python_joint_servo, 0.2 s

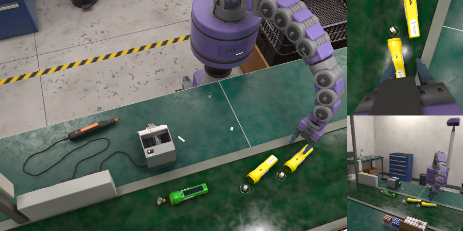R joints -11 25 -6 12 -20 18 93, 697 137 90, 18 -28 -94, -86 -52 -1, 58. Torso joints 128. Base. Camera 1243 -491 1385, -52 9 -85, 20 98 -1
arm.servo_j([-0.195, 0.441, -0.109, 0.205, -0.344, 0.320, 1.629])
arm.gripper.move(0.058)
torso.move(0.128)
base.move(0.000, 0.000, 0.000)

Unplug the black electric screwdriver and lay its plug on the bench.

arm.servo_j([-0.162, 0.397, -0.096, 0.268, -0.358, 0.274, 1.587])
